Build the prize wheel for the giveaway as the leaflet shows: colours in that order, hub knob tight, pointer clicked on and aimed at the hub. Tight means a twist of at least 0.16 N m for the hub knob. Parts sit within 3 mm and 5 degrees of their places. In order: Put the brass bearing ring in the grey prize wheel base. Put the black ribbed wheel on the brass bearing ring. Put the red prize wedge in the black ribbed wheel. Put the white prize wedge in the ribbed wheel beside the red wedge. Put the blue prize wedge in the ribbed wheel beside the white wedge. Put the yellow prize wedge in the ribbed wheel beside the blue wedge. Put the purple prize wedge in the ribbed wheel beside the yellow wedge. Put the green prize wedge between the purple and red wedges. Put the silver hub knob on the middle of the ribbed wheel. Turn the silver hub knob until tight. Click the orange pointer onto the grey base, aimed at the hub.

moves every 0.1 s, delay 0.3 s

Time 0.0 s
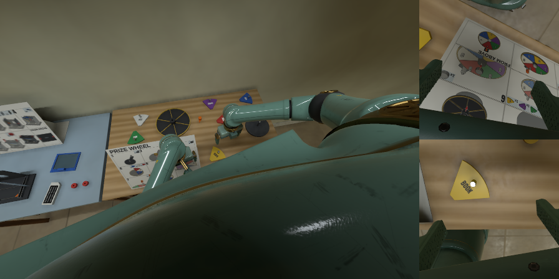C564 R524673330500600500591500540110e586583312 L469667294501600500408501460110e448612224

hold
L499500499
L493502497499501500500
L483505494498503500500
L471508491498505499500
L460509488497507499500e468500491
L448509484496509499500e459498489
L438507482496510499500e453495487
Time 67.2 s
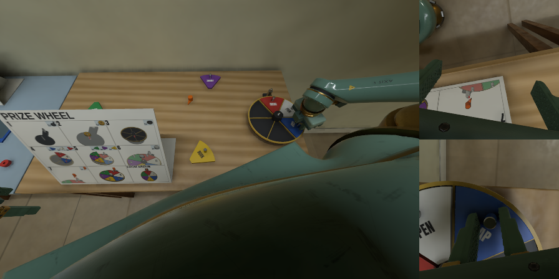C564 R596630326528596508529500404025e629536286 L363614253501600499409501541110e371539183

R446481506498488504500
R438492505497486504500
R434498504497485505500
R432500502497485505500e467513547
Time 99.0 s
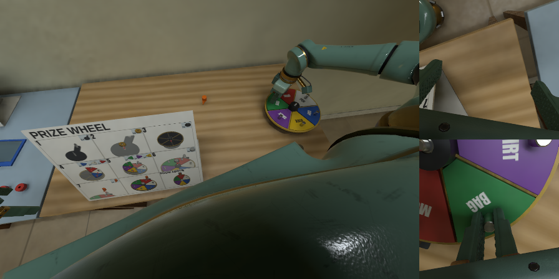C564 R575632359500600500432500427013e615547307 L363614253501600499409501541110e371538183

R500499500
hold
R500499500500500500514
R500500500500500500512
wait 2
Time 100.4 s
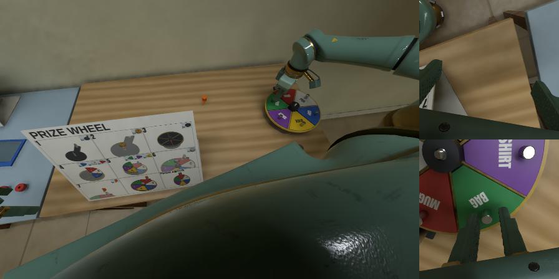C564 R577620353500600501440501420025e623540298 L363614253501600499409501541110e371538183

R522500437499465500500e516474452
R523501442499464501500e511474453
R521508448499467500500
R518518456499474500500
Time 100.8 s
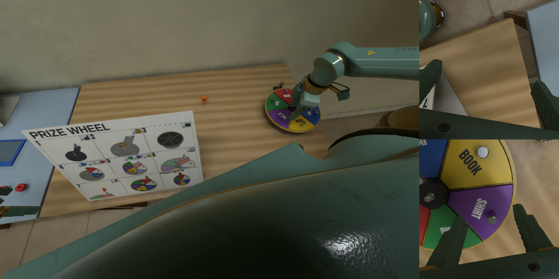C564 R586618328500600501484501401058e631529278 L363614253501600499409501541110e371539183

R513526467499484500500
R508529482
R503523493
R501511498
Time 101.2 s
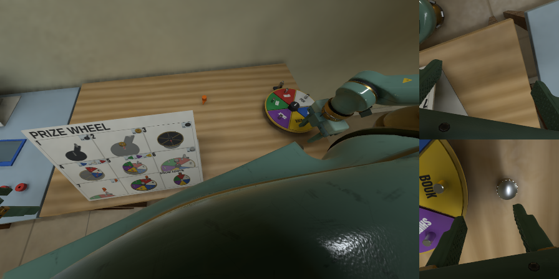C564 R594624307500600500527500404058e633522268 L363614253501600499409501541110e371538184

R500502499500500500500
hold
hold
R501508500
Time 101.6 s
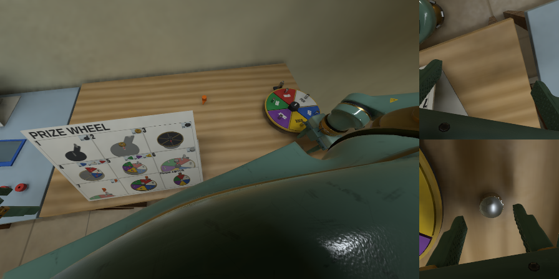C564 R595631304500600500529500404058e632524271 L363614253501600499409501541110e371538183

R500516499
R499521499
R499520499
R500515499
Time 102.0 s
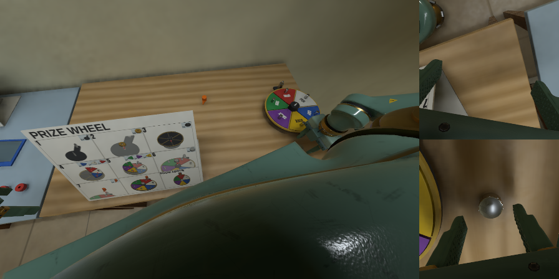C564 R595634304500600500529500404058e632526273 L363614253501600499409501541110e371538183

R501508500
hold
hold
R500500500500500500463
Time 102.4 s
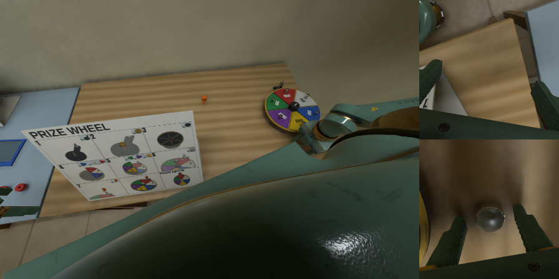C564 R595641304500600500529500404058e631530277 L363614253501600499409501541110e371538183

hold
hold
hold
hold
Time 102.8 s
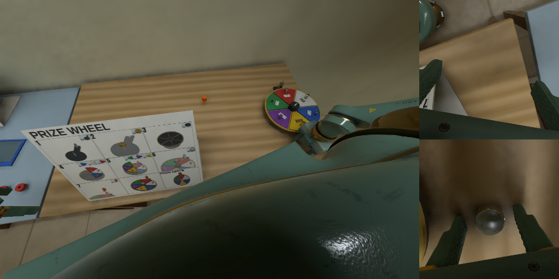C564 R595642304500600500529500404033e631530278 L363614253501600499409501541110e371538183

hold
R500489499
R500477500e504488482
R499463504e504483475
R499454510500499500500e502480475
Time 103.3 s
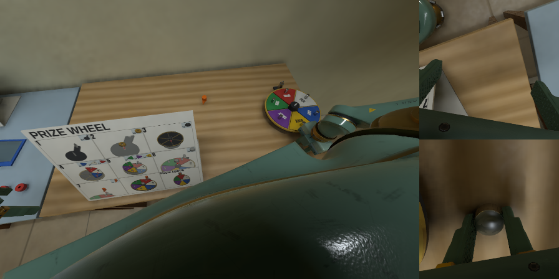C564 R595640304500600500529500404033e632529276 L363614253501600499409501541110e371538183

R500457520499492500500e501483485
R501467532499483500500e499494501
R502481546500476500500
R503491555500472500500
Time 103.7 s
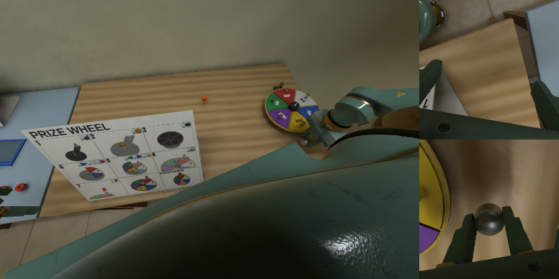C564 R595623308500600500534500406033e633521267 L363614253501600499409501541110e371538184

R503496558500471500500
R502497556501472500500
R500499550501471500500
R499501544501472500500
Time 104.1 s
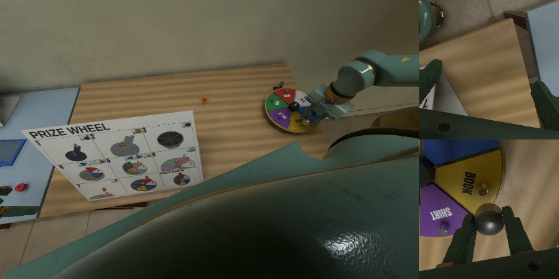C564 R596617329500600499566499425033e631526278 L363614253501600499409501541110e371538183

R499505534501482499500
R500508523501493499500
R501506511
R501502503
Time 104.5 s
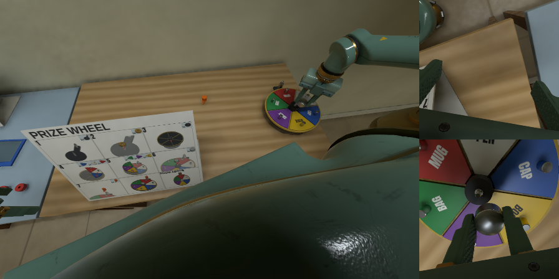C564 R596618348500600499588500453033e627534289 L363614253501600499409501541110e371538183

hold
hold
hold
hold
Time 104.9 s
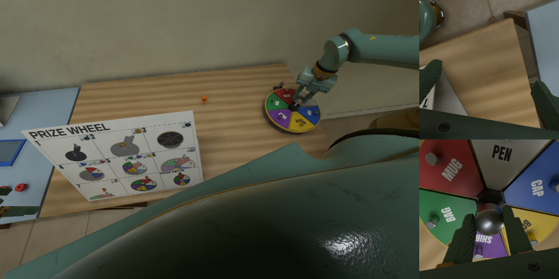C564 R596620351500600500589500455033e626536292 L363614253501600499409501541110e371538183

hold
R501499500
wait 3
R500504499
R501508498
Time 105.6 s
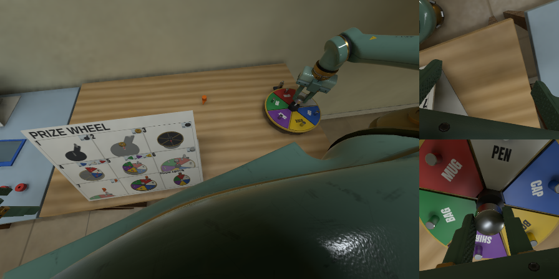C564 R596620351500600500589500455033e626536291 L363614253501600499409501541110e371538183

R500508498
R500507499
R500506500
R500505500
R500503500
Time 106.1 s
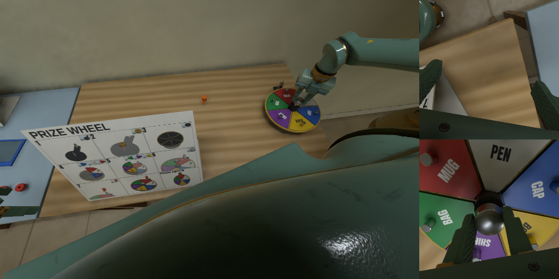C564 R596623350500600500589500455033e626536292 L363614253501600499409501541110e371538183

hold
hold
R500500500500525500500
R500501500500550500500
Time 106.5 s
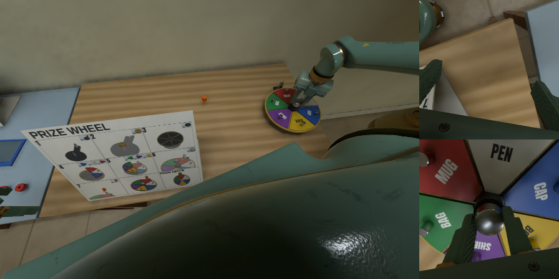C564 R596625350500600500589500455033e626537293 L363614253501600499409501541110e371538183

R500501500500560500500
R500502500500561500500
R500502500500561500500
R500501500500561500500
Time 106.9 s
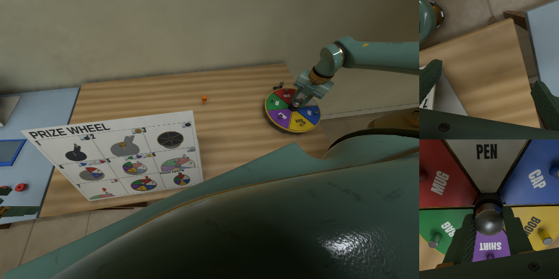C564 R596625351500600500550500414032e626537293 L363614253501600499409501541110e371538184

R500502500500561500500
R500502500500561500500
R500502500500561500500
R500502500500561500500
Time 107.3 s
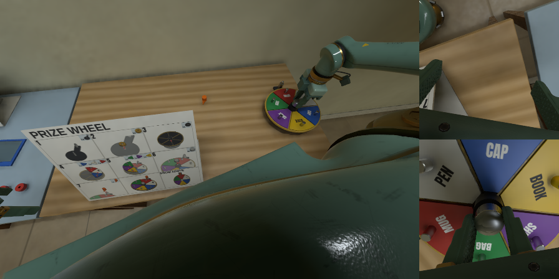C564 R597625351500600500474500403032e626537293 L363614253501600499409501541110e371538184

R500501500500561500500
R500501501500561500500
R500501501500561500500
R500501501500561500500
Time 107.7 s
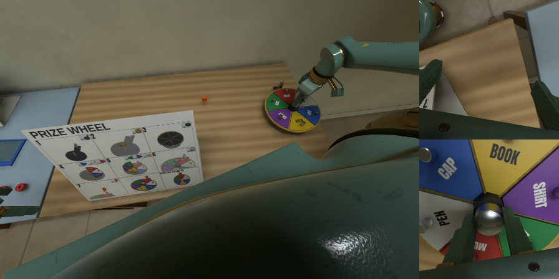C564 R597625350500600500404500471032e626537293 L363614253501600499409501541110e371538184

R500501501500561500500
R500502501500561500500
R500502501500561500500
R500502500500561500500
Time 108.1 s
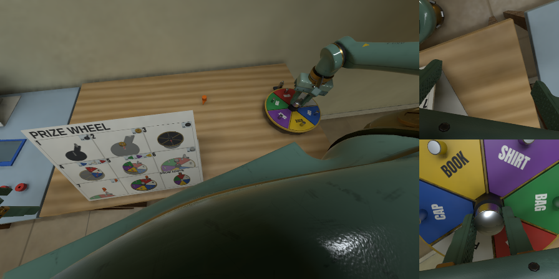C564 R597625350500600500412500547032e626537293 L363614253501600499409501541110e371538184

R501502500500561500500
R501502500500561500500
R501502500500561500500
R501502500500557500500
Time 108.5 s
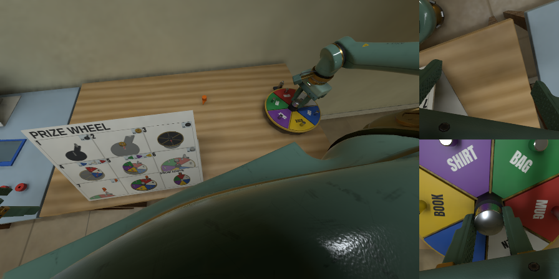C564 R597625350500600500492500600032e626537293 L363614253501600499409501541110e371538183

R501502500500537500500
hold
hold
hold
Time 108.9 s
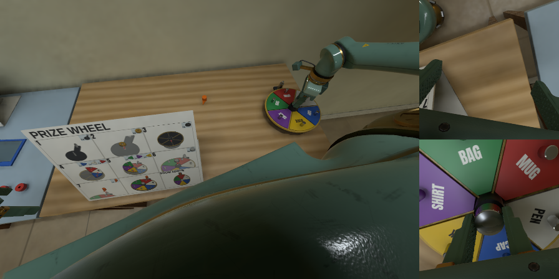C564 R596625350500600501560500580032e626537293 L363614253501600499409501541110e371538183

R500500500500500500500
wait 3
R501500500500500500514
R501500500500500500510
hold
